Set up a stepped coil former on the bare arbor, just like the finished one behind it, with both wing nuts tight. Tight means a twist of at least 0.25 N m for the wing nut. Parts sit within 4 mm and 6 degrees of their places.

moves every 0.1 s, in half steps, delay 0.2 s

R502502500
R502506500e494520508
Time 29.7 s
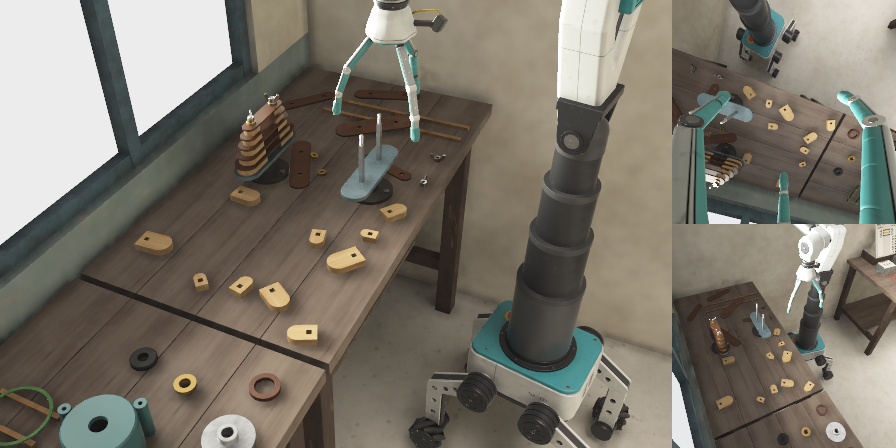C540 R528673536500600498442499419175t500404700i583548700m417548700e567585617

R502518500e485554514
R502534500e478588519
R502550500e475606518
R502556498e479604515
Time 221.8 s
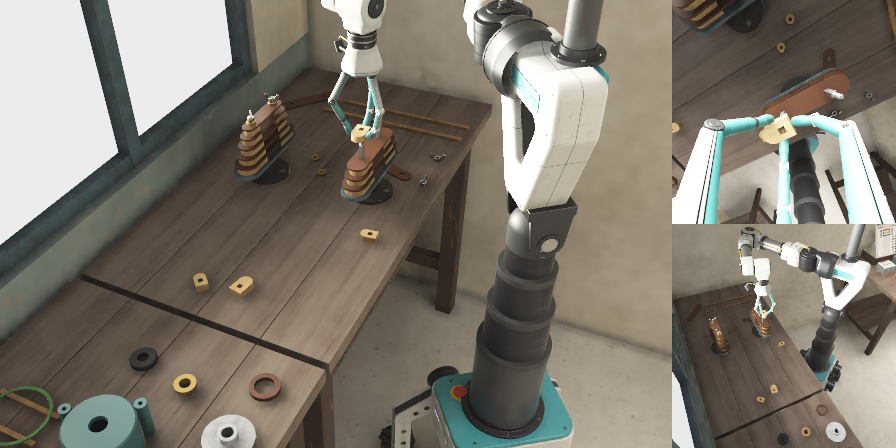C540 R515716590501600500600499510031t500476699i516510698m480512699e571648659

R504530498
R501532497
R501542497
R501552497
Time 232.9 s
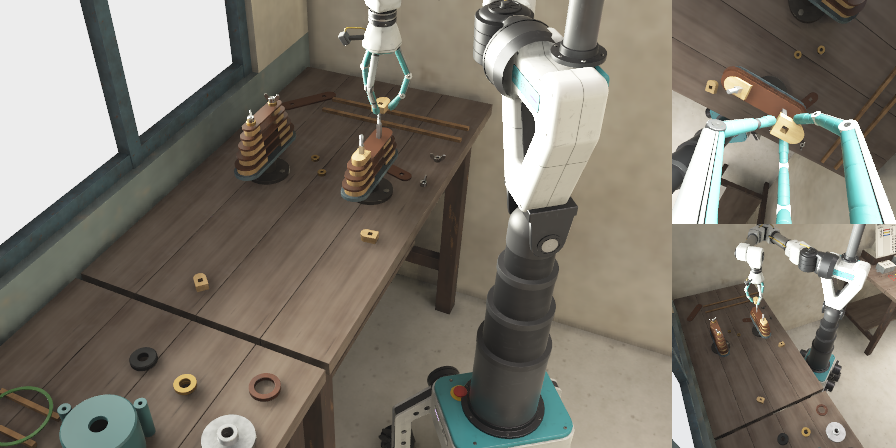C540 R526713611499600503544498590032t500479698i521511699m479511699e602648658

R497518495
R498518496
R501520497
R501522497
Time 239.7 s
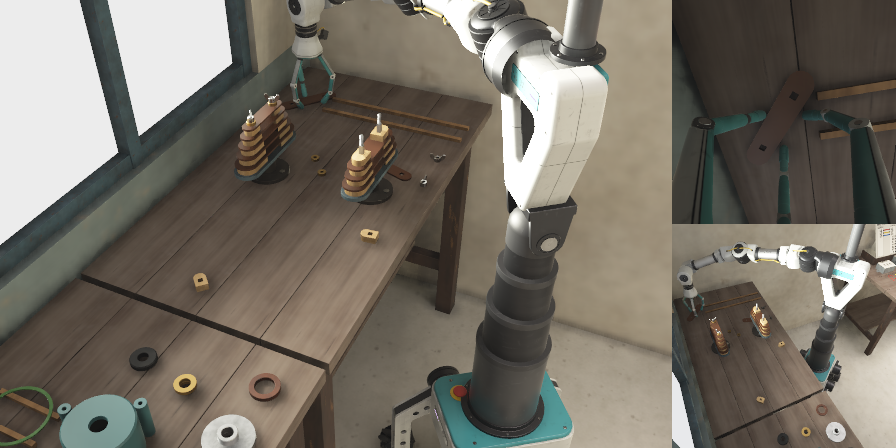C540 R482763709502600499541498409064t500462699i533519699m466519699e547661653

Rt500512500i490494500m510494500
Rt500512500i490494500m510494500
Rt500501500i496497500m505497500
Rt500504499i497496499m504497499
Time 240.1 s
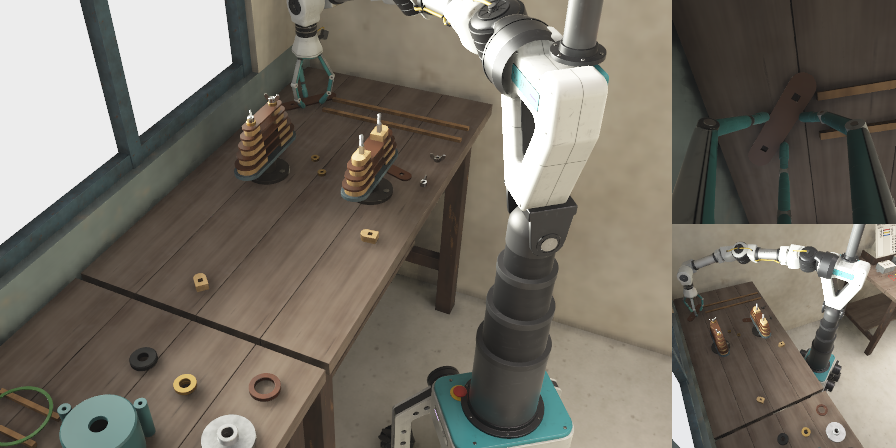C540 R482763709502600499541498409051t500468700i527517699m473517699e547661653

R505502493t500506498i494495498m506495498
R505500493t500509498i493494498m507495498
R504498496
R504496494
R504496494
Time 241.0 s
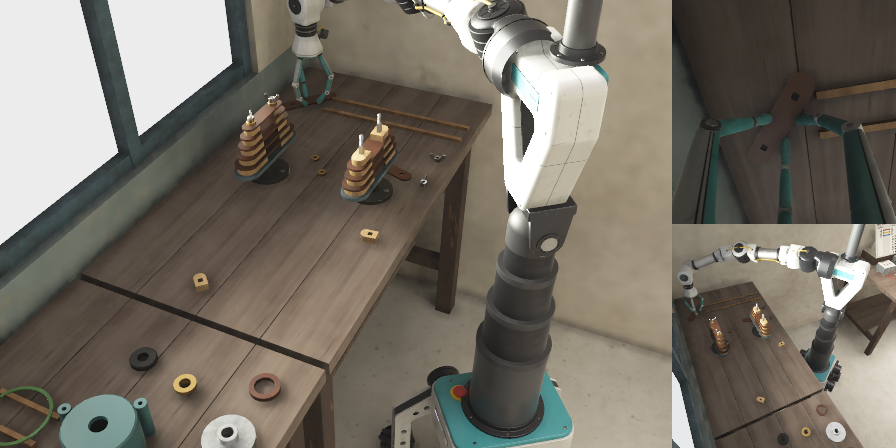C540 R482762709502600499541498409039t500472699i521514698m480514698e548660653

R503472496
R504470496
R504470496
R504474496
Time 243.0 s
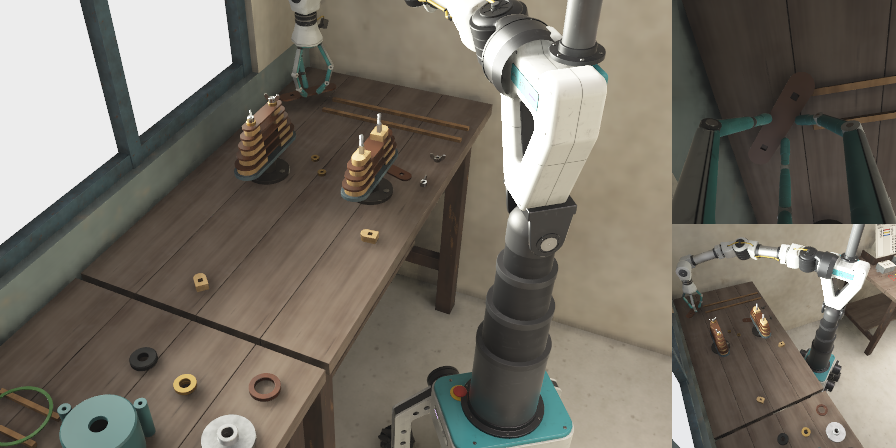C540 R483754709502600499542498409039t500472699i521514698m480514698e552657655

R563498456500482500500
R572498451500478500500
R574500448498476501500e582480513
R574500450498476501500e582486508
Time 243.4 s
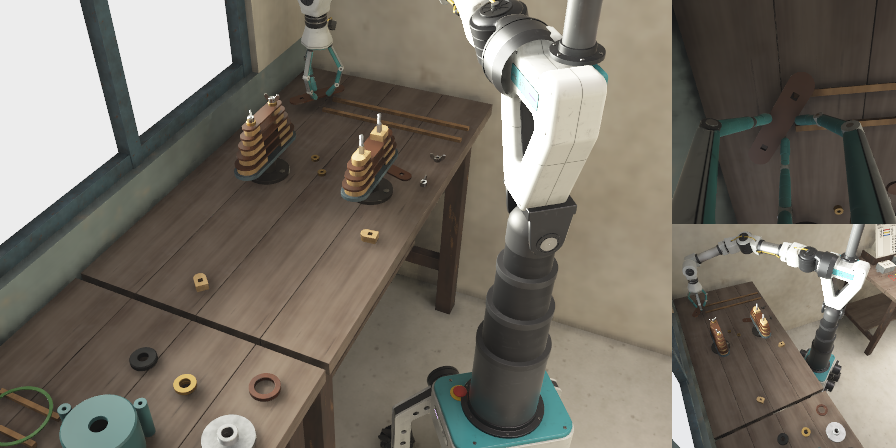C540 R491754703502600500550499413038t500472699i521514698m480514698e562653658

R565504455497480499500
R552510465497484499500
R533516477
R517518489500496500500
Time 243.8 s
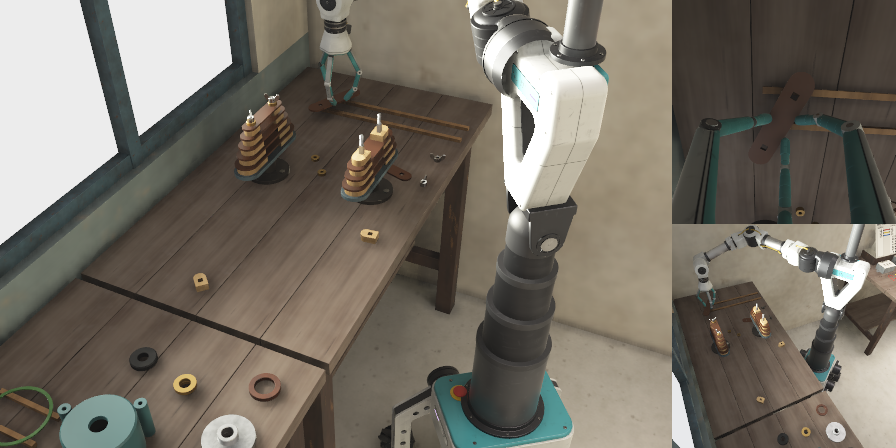C540 R503754695502600500561499421038t500472699i520514698m480514698e579649660

R506516495
R503516496
R500512496
R500508496i498497499
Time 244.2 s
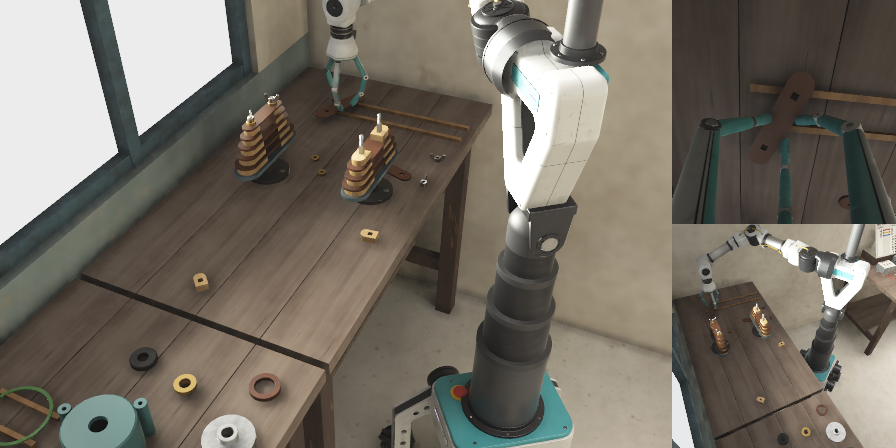C540 R506758694502600500564499423038t500472699i520514698m480514698e582648660

Rt500501500i502499500m497499500
Rt500493501i509503501m491503501
R504500498t500488501i514506502m486506502
Ri511506501m489506501
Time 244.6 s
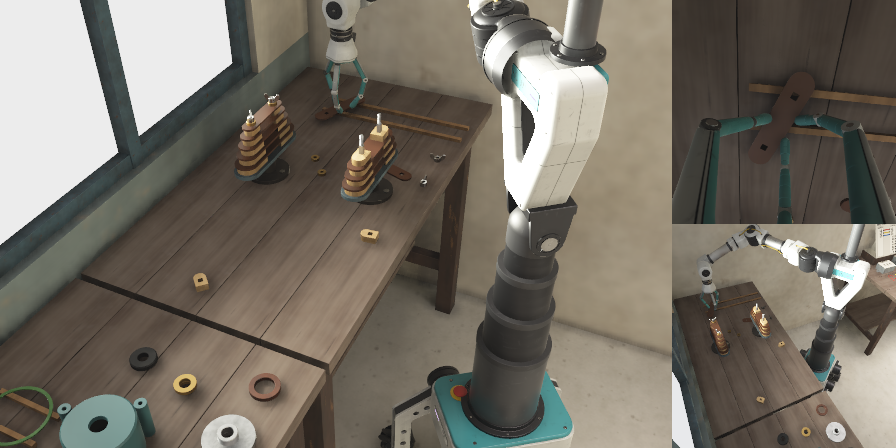C540 R506759694502600500564499423040t500472699i521514698m478514698e581648660

hold
hold
hold
hold
hold
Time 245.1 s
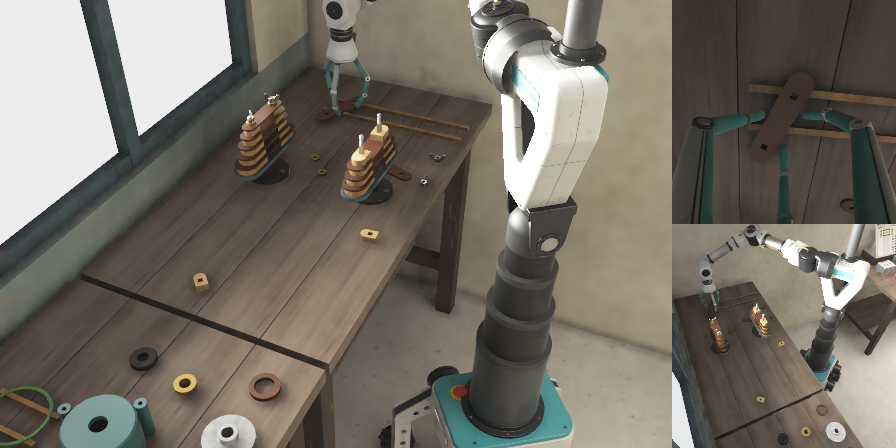C540 R506759694502600500564499423066t500460700i534520700m466520699e581648660

hold
hold
R501500497
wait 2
R499510498500498500500
R497520499
R497520499
R499512498
R503504496
hold
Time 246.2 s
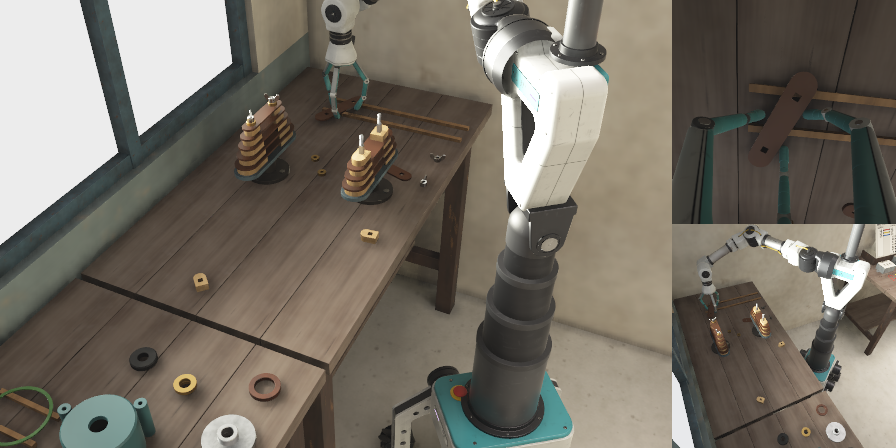C540 R505762694502600500564498424066t500460700i534520700m466520699e579649660

hold
Rt500503500i498499500m502499500
Rt500509500i493496500m507496500
Rt500502500i498499500m502499500
Rt500506499i492495499m508495499
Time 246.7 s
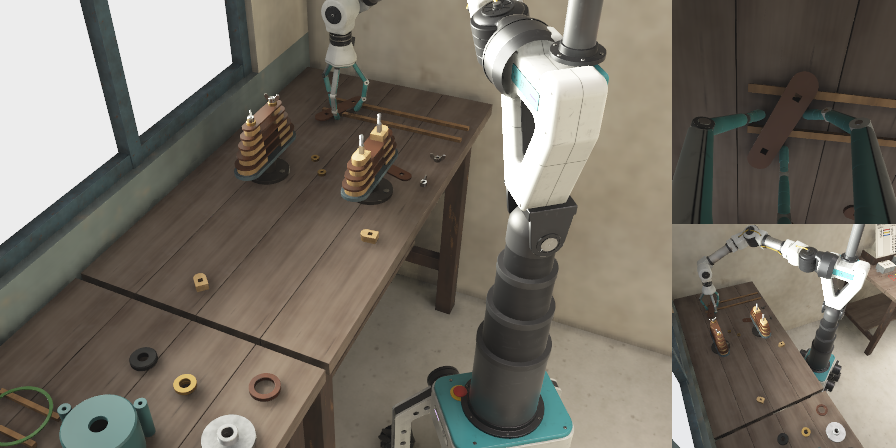C540 R505762694502600500564498424066t500461700i534520700m466520699e579649660

R501500497t500501500i497498500m503498500
Rt500501500i496497500m504497500
Rt500503499
Rt500507498i494496498m506496498
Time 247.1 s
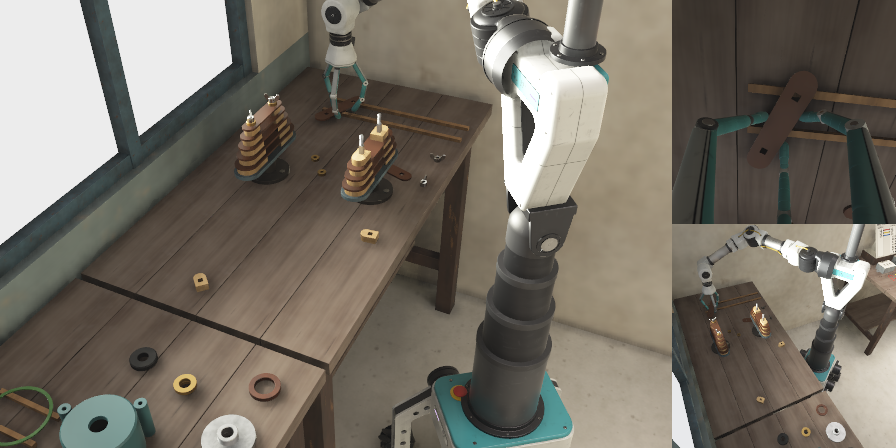C540 R505762694502600500564498423052t500466700i527516699m473517699e579649660

hold
Rt500507499i494496498
R503498496m503496500
R503492496t500504500i497497500m503497500
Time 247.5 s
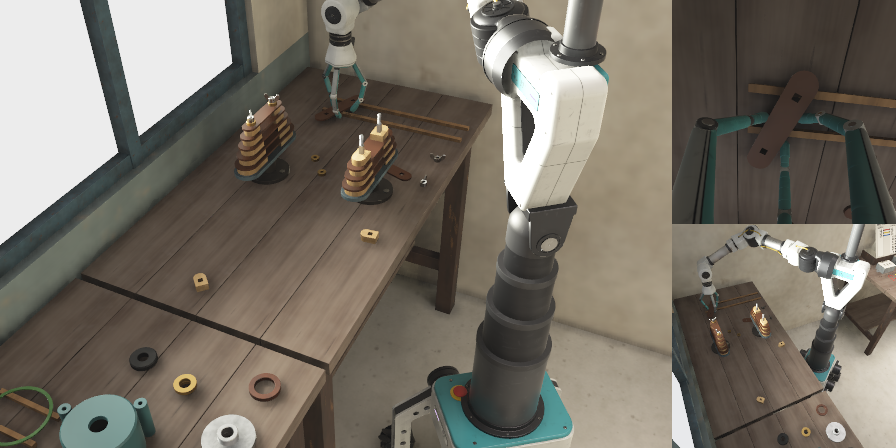C540 R505762694502600500564498424046t500468699i523515698m476515698e579649660

R501484497t500504500i497498500m503498500
R501472497
R503464496i500500501
R504458498m500500501
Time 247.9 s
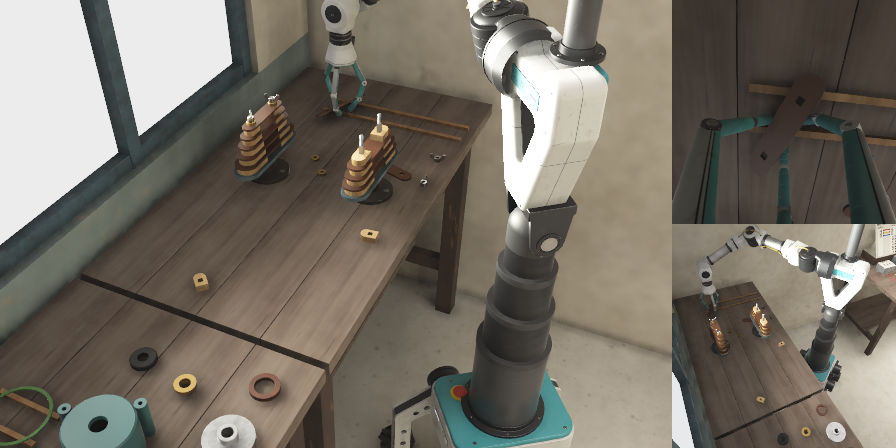C540 R505761694502600500564499424034t500475698i519511698m480511698e579649660

R504456498t500500501i501500501m499500501
R502468499
R503484496499500498500
Rt500497500i504502500m497502500
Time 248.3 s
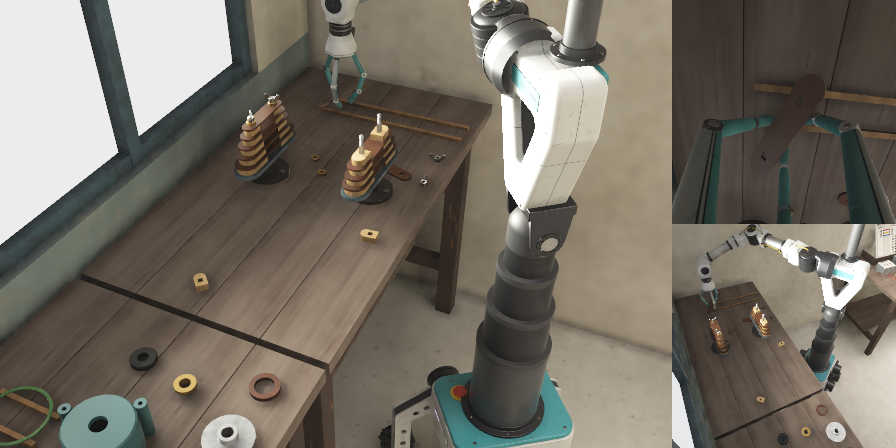C540 R505754694502600500564499423033t500476699i519511699m480512699e582647660

Rt500495500i506503501m495503501
hold
hold
hold
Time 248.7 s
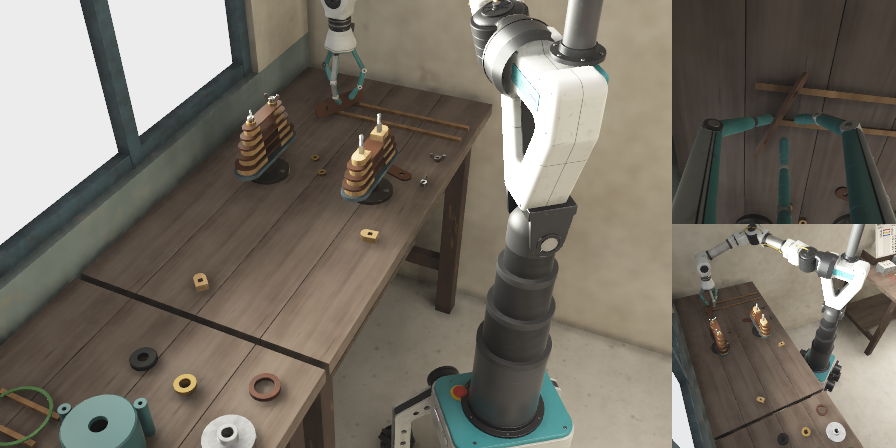C540 R505752694503600499564498423040t500472699i523513699m477513699e582647660

hold
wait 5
R504498496
R508498494
R511496490
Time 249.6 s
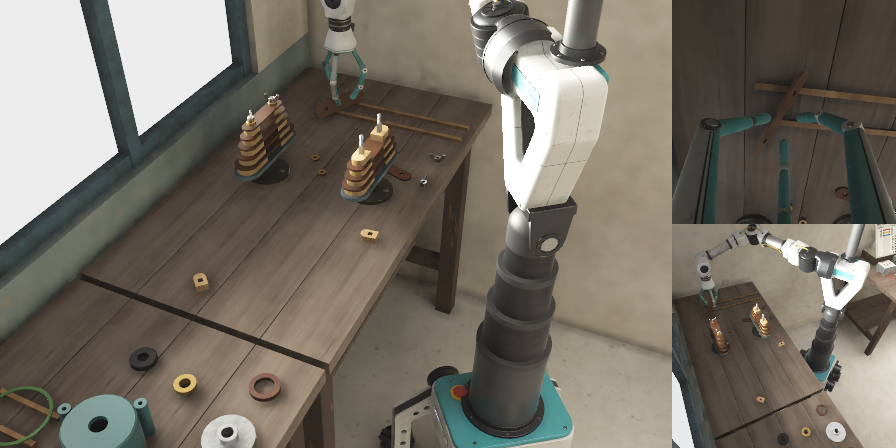C540 R505752694503600499564498423045t500471699i525514700m475514700e582647660

R510496488
R509496487
R508498489
R506498490
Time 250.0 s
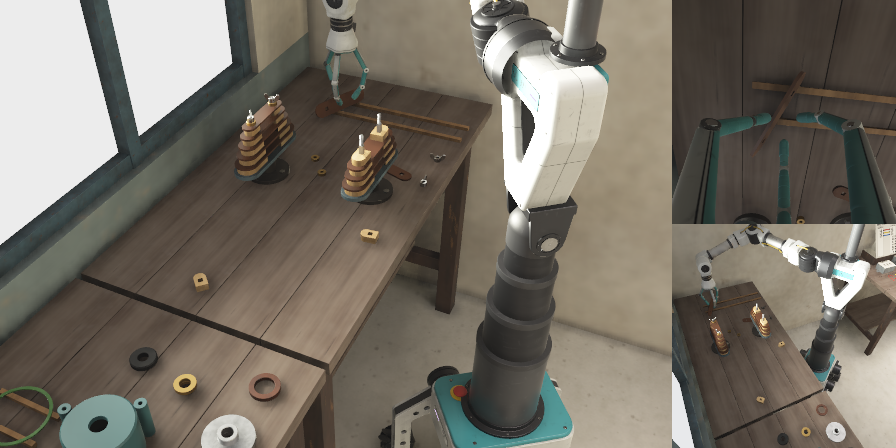C540 R506752693503600499564498424045t500471699i525514700m475514700e584646660

R504502494
R503506496
R502516499
R502520499
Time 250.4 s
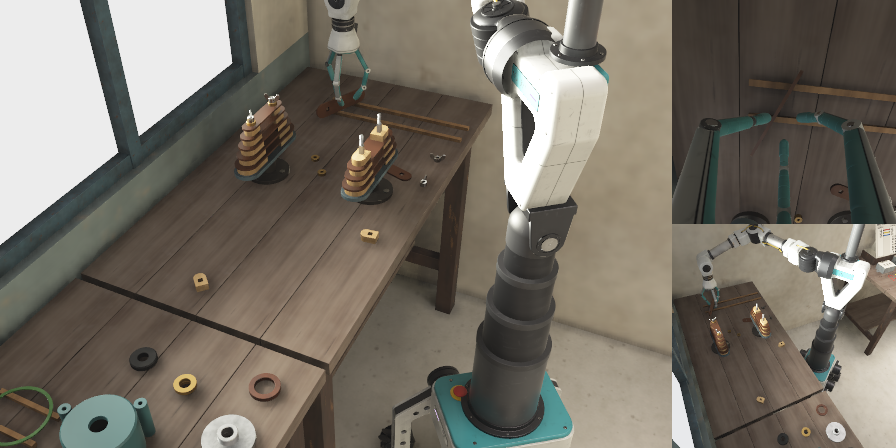C540 R507751692503600499564498423045t500471699i525514700m475514700e585646660

R501520497e489516501
R502516495t500502500i497499500m503498500e489512501
R502510495t500508500i495497500m505497500e496510500
R504504494t500510500e496506500
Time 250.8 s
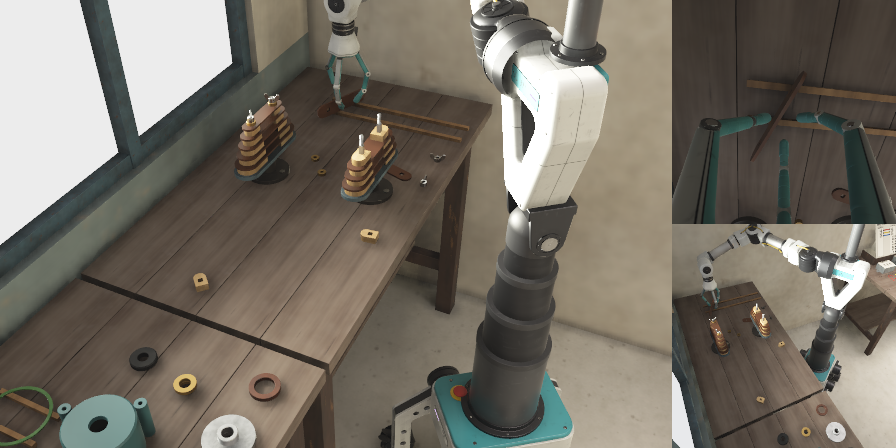C540 R507754692503600499564498423045t500471699i525514700m475514700e584647660

R504502494t500505500i495497500m505497500e496504500
R505504493t500497500i501500500m499501500e497500499
R505506493m498501500
R507508492t500498500i502501500m498501500
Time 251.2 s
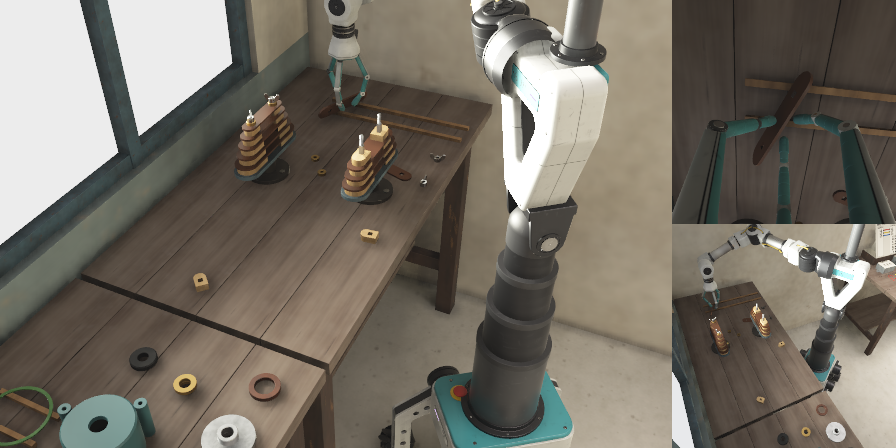C540 R507756691503600499564498423030t500480699i520511700m481511700e584648660

R507508492t500495500i505503500m495503500
R507506492t500497500i502502500m497501500
R506504490t500493500i506504500m494504500
R506504490t500498500i502501500m498501500
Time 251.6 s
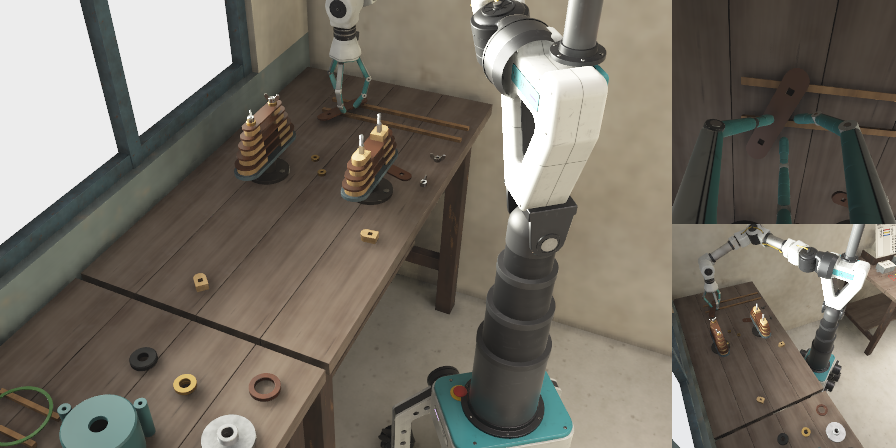C540 R508757690503600499564498423038t500475699i522512700m478513700e585647660

R506502490t500494500i506503500m494504500
R507498492t500490500i509505500m491505500
R506494495t500489500i509506500m490505500
R504492496
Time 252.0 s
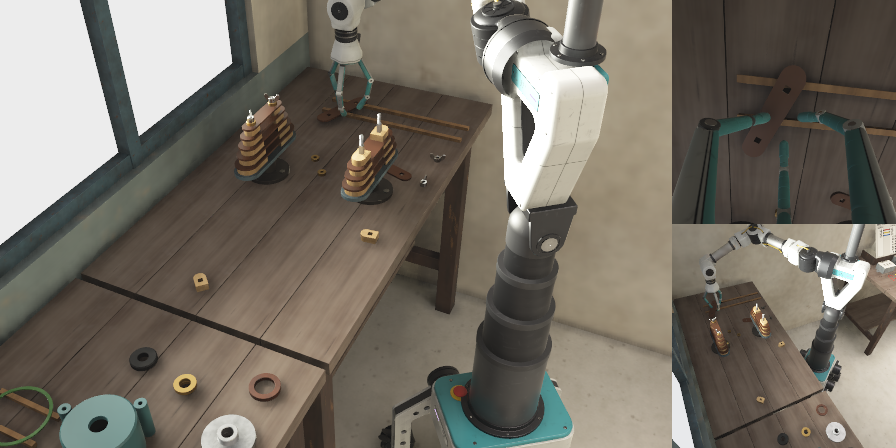C540 R509758689503600499564498424050t500469699i527516700m473516700e586647660

R503494496
hold
hold
hold
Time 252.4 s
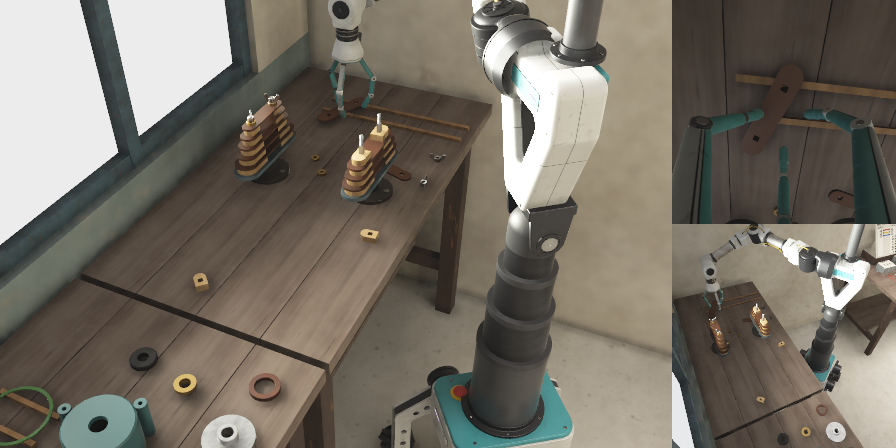C540 R510757689503600499564498423071t500458699i536521700m463521700e587647660

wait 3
R494492505
R487490515
R483504520501500502500
R486524516
R491536509
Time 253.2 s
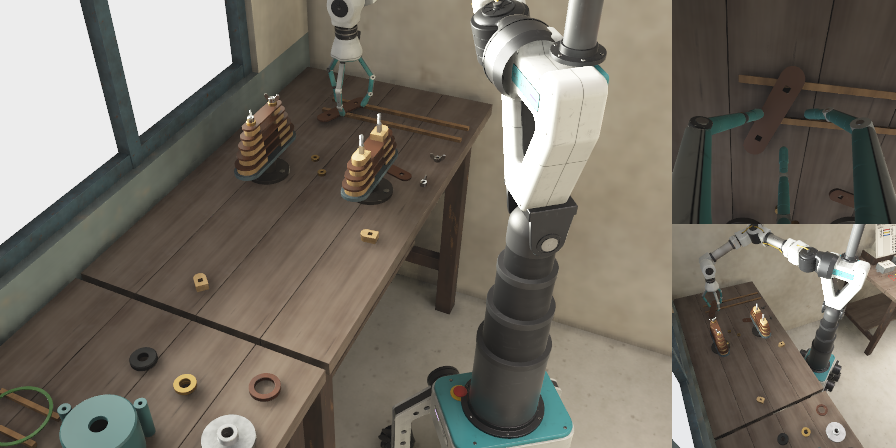C540 R509756690503600499564498424071t500458699i536521700m463521700e586647660

R497536504
R502524499
hold
hold
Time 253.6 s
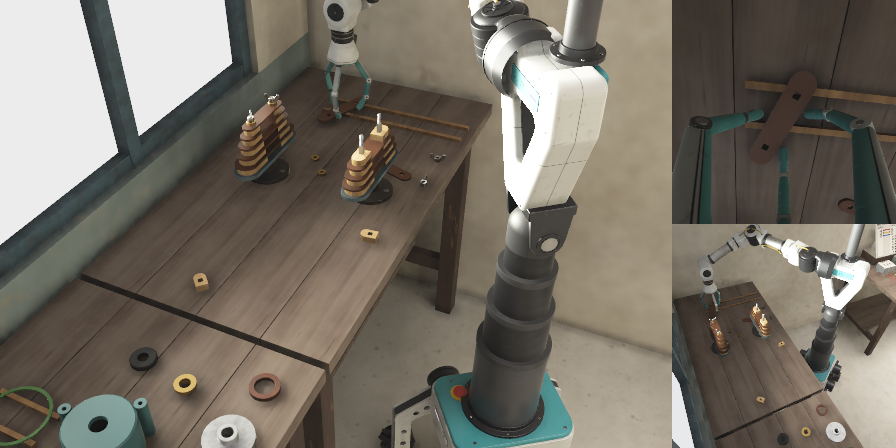C540 R506761692502600499564498423071t500458699i536521700m463521700e581648660

Rt500503500i497498500m503499500
Rt500508500i493495500m508496500
Rt500512500i490494500m511494500
Rt500503500i496498499m504498499
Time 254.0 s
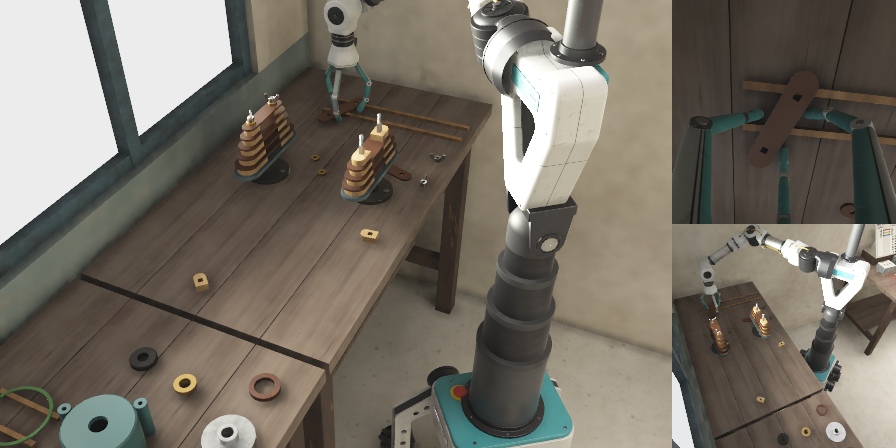C540 R506762692502600500564498423070t500458699i536521700m464520700e581648660

Rt500505499i492495498m507496498
Rt500505499m506496498
Rt500507499i494496499m506496499
Ri495496499m505496499
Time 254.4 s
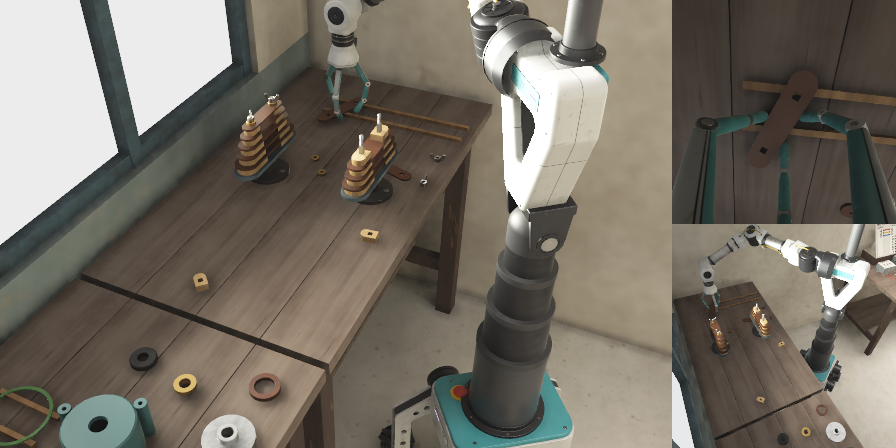C540 R506762692502600500564499423053t500466699i527516699m472517699e581648660

Rt500507499i496496499m504496499
R501492497t500505499i496497499m504497499
R501484497t500504500i498498500m502498500
R503474496t500502500
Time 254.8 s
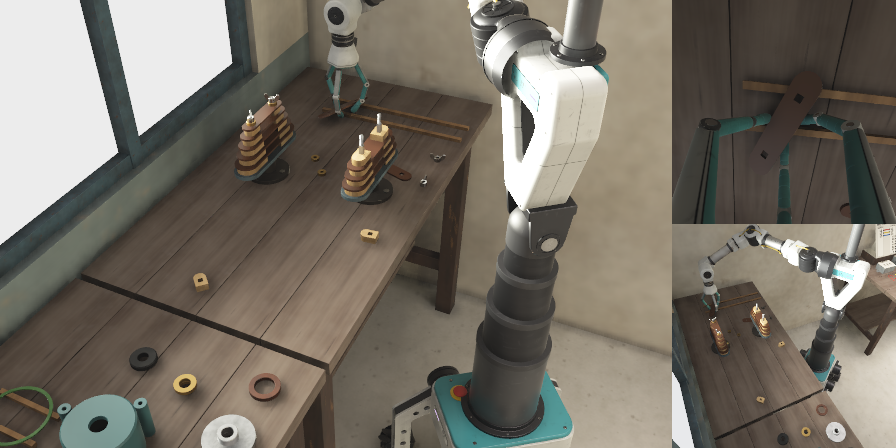C540 R506762692502600500564498423038t500472699i521512698m479513698e581648660

R503466496i501500501m499500501
R503460496t500501500
R502456499
R502468499t500500501m499500501
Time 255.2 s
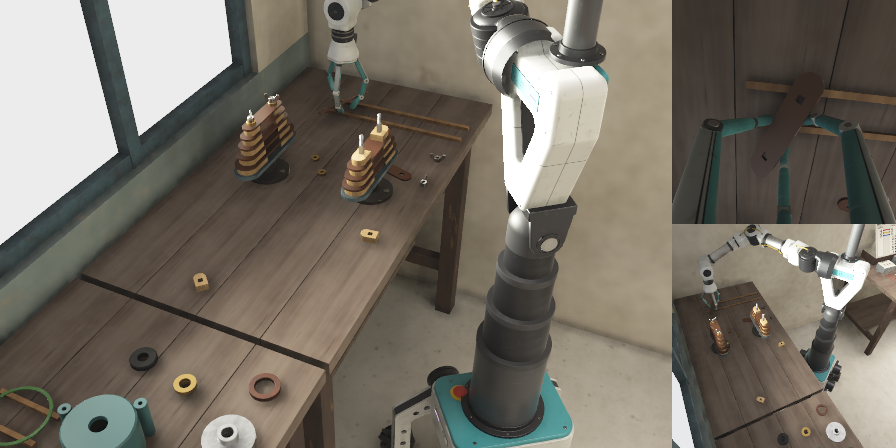C540 R506758692502600500564499424034t500475699i519511698m480511698e583648660

hold
hold
Rt500498500i504502501m497502500
Rt500496500i506503501m496503500
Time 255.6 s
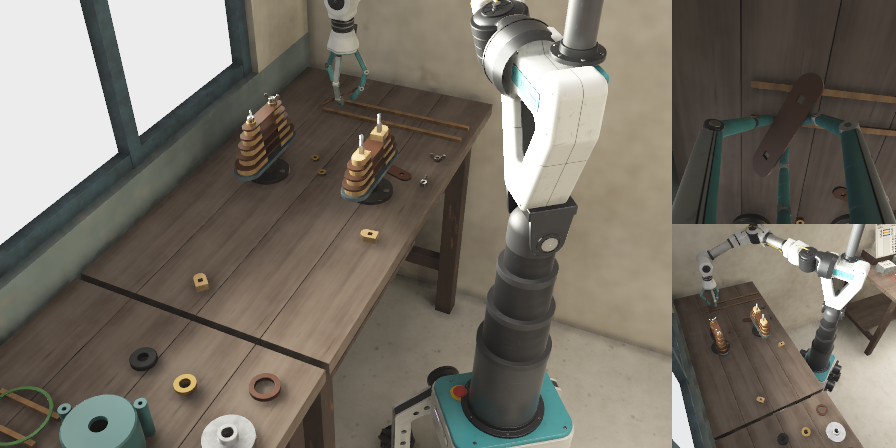C540 R506752692502600500564499423035t500475699i520511698m479512699e584646660

Ri505503501
hold
hold
R507500496
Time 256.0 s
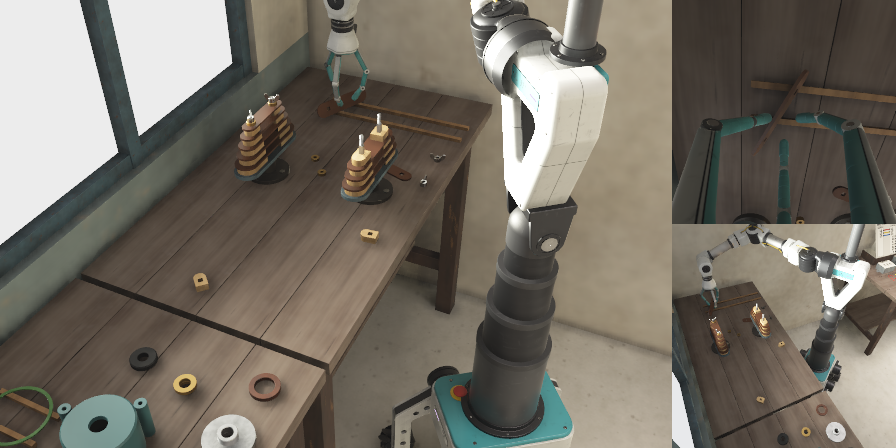C540 R506752692502600500564499423044t500471700i525514699m475514699e584646660

R512498496
R513496494
R511494490e504504500
R510496488e504506500
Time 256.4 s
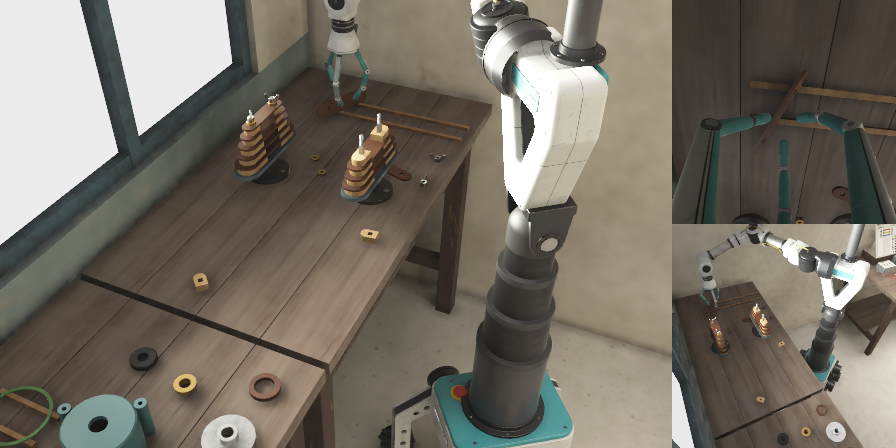C540 R507752692502600500564498424045t500471700i525514700m475515699e585646660

R510498488e504504500
R507502492e498508501
R503508496e489504501
R499514498e483508502
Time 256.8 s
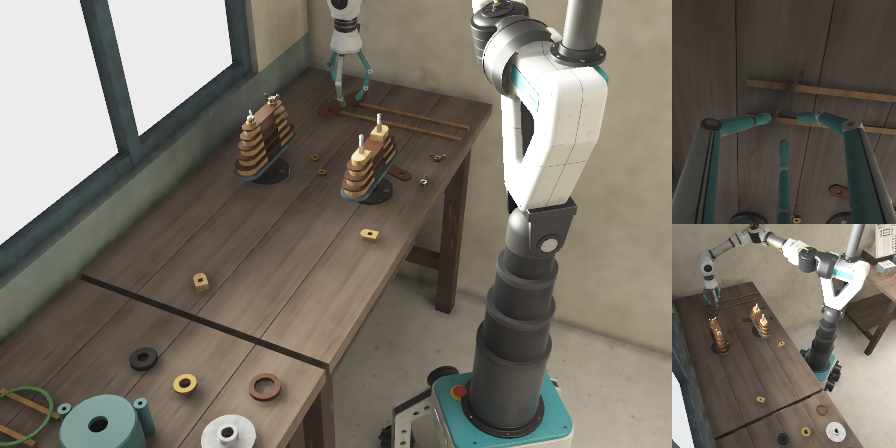C540 R509752691502600500564499423045t500471700i525514700m475515699e587646659

R499520498
R499520498
R503516496t500503500i497499500m502499500
R504510496t500505500i495497500m507496500
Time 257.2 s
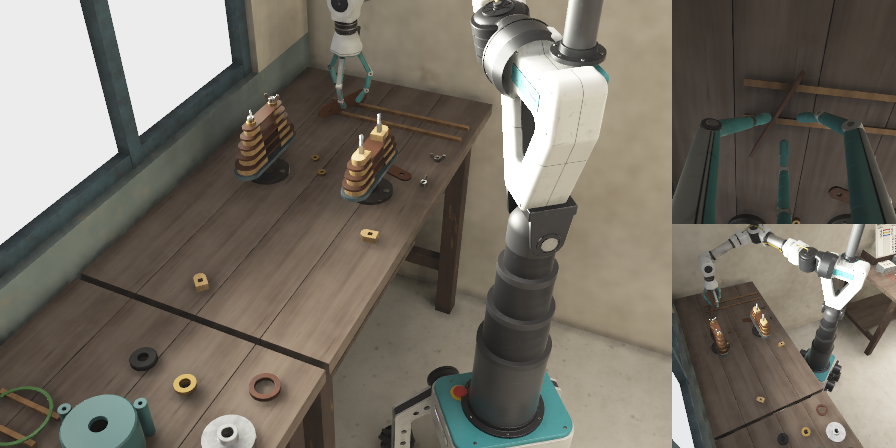C540 R509754691502600500564498423045t500471700i525514700m475515699e587647660

Rt500505500m504498500
R504502496t500505500i495497500m504498500
R505502493t500500499i501500500m499500500
R507504492t500499500i501501500
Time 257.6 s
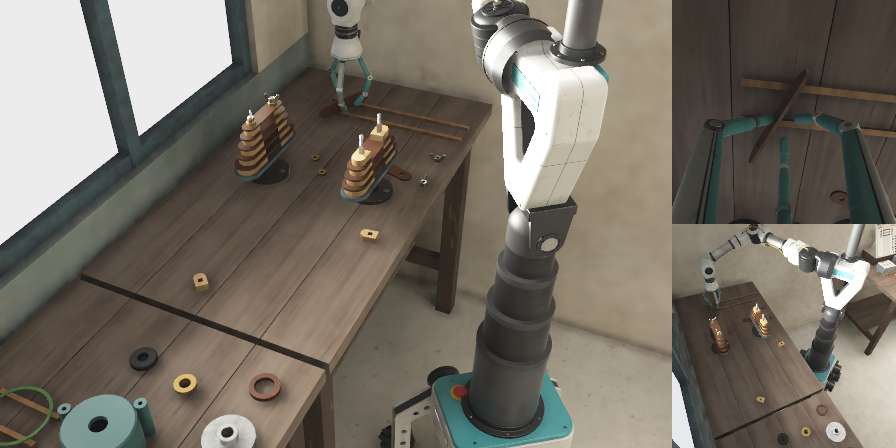C540 R509756691502600500564498423035t500476700i521512700m480512699e586647660

R507504492t500497500i503502500m498501500
R507506492t500493500i506503500m494504500
R506508490t500497500i502501500m497502500
Rt500494500i505503500m494503500
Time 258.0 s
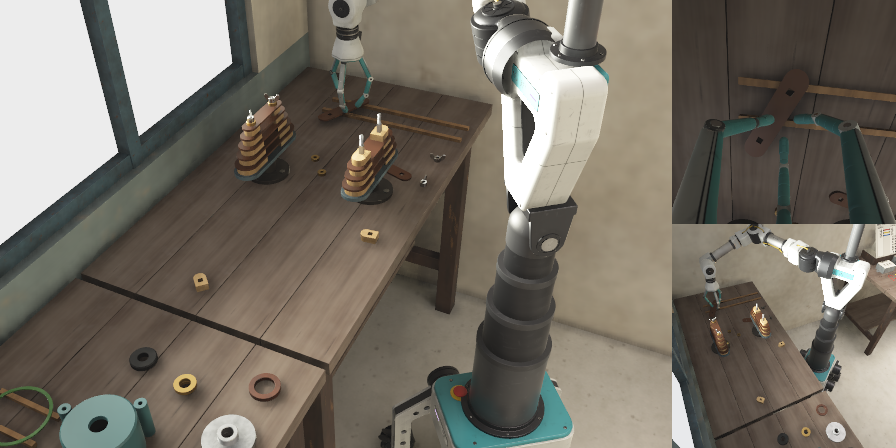C540 R510756690502600500564499424036t500476699i521512700m479512699e587647660

R505504493t500497500i503502500m497501500
R501500497t500492500i507504500m493504500
R498498501t500489500i510506500m491506500
R493496508t500491500m492505500
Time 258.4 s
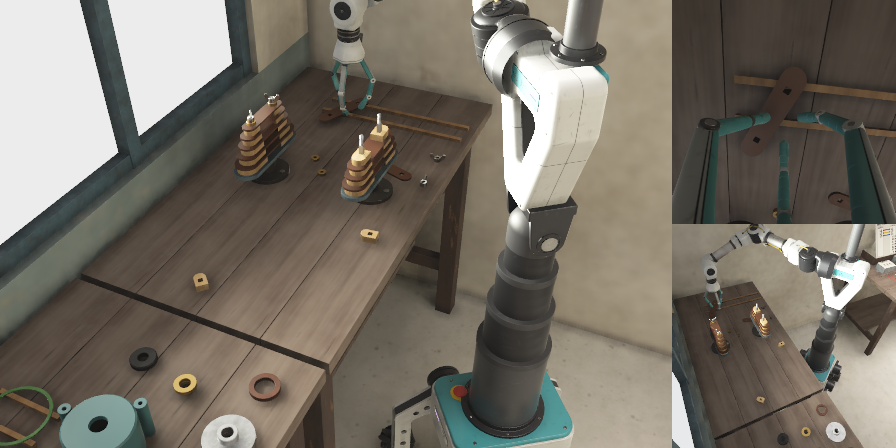C540 R510757689502600500564499423050t500468699i527515700m473515699e587646660

R491496509
R493496508
hold
hold
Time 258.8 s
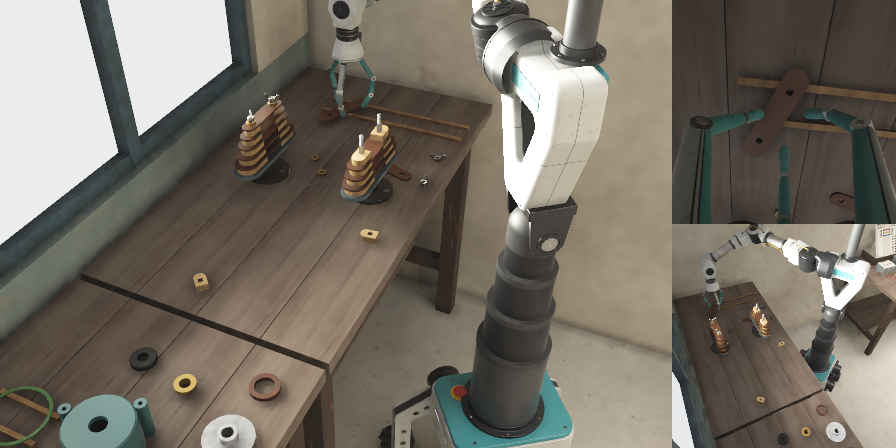C540 R509757690502600500564498423071t500458699i536521700m464521699e586647660

hold
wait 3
R498510501500502500500
R496518504500506500500
R496524504
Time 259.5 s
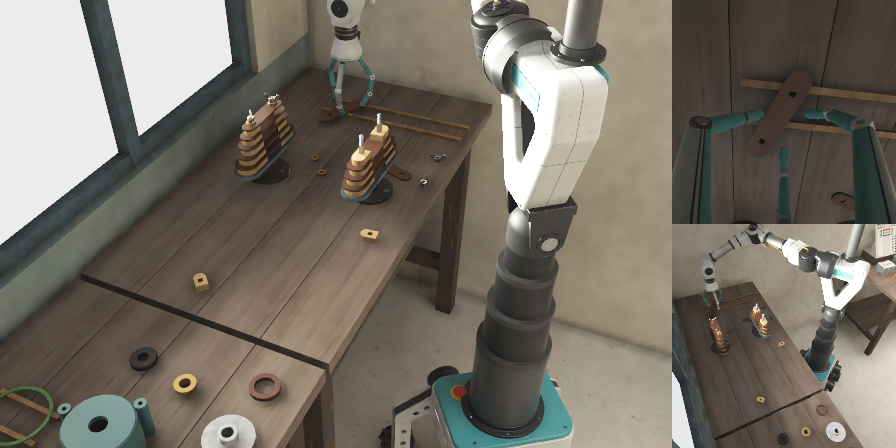C540 R509757691502600500564499423071t500458699i537521700m464521699e585647660

R496522502
R500516500
R504512498
hold
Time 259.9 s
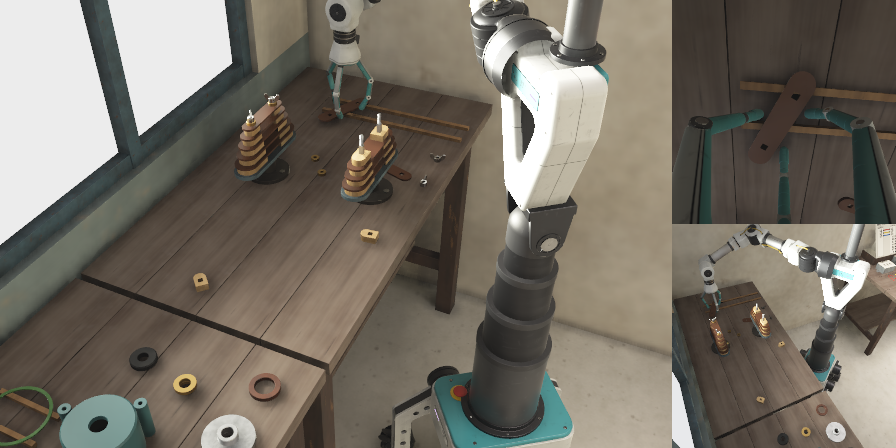C540 R508760692502600499562498422071t500458699i537521700m464521699e583648660

hold
hold
R501500497t500503500i497498500m502499500
Rt500508500i492496500m507496500
Rt500512500i489494500m510494500
